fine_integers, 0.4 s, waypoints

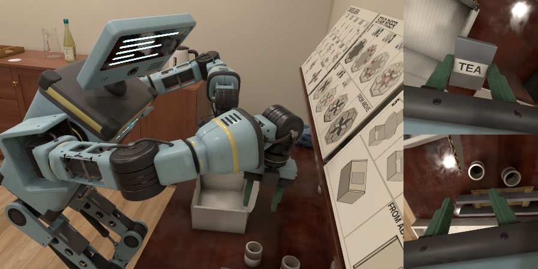R 627 -229 194, -10 -1 -99, 99 11 -10, 56. L 484 98 124, 0 0 -100, -34 94 0, 54. Base. Camera 609 -874 669, -18 88 -43, 98 22 4
62660,-22854,19352,-20499,-22855,1143,5646,48429,9803,12385,5441,-30923,-54,5374,0,0,0

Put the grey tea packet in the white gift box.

62659,-22870,19341,-20497,-22858,1127,5646,50558,-3980,10324,1869,-31315,45,4998,-15,1,0
